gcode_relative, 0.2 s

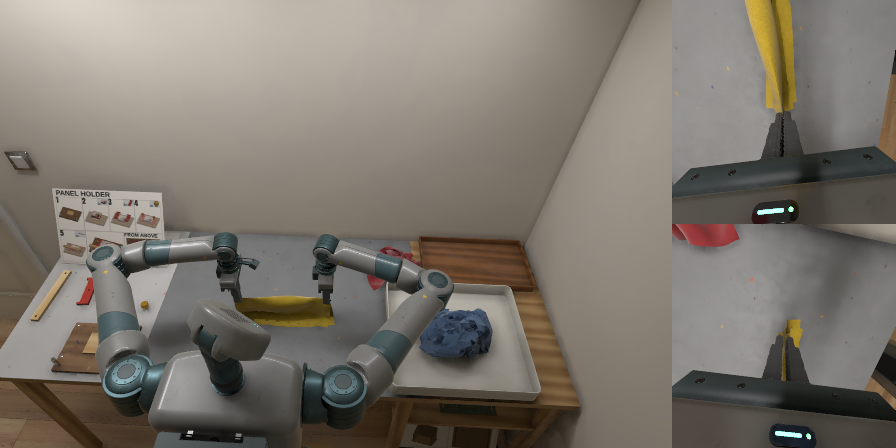R 537 -173 101, -1 0 -100, -100 -2 1, 7. L 519 132 108, -1 0 -100, -100 -4 1, 3. Base. Camera -354 -232 1349, 71 2 -70, 5 -100 2

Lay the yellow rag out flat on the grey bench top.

T1 G91 G1 X14.7 Y1.1 Z-11.0 A-0.1 B-0.1 C0.0 S6.9
T2 G91 G1 X17.0 Y0.6 Z-11.3 A0.0 B0.0 C0.0 S0.0
